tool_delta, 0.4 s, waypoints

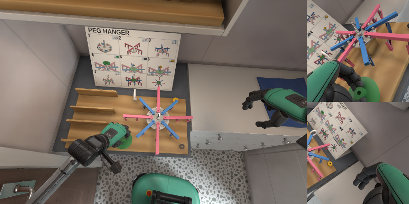R 315 399 140, 1 100 -1, -33 2 94, 40, tips 15 19 124, 23 74 125, 7 74 125, -10 41 66, -22 39 60. L -94 657 108, 5 100 -5, -55 -1 -83, 18, tips 15 -31 123, 23 -64 124, 6 -64 124, -10 -42 56, -22 -42 51. Base. Camera 747, 5 92 40, 100 -6 0

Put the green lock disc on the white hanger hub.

R500500500500500500499t500500500i500499500m500500500r500500500l500500500 L502500451500500500485t500482494i499509497m500510496r500500500l500500500 B500500500
